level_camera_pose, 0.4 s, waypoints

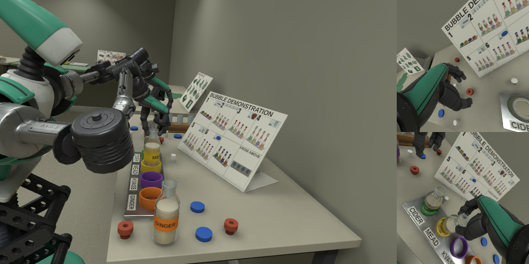R -119 275 823, 0 100 0, 83 0 56, 25, tips 15 25 124, 24 65 126, 5 66 125, -10 43 56, -22 42 51. L -130 243 1043, 0 100 0, -78 0 -63, 51, tips 15 -14 124, 24 -79 126, 6 -80 125, -10 -41 65, -21 -40 59. Base. Camera 1231, 4 30 95, 99 -12 0
R470569456500600500583500556025t500500500i500500500m500500500r500500500l500500500 L467561511500600500422500437051t500500500i500500500m500500500r500500500l500500500 B500500500

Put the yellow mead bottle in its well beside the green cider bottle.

R470570456501600499583500556010t504537484i496479492m500481492 Li500499500
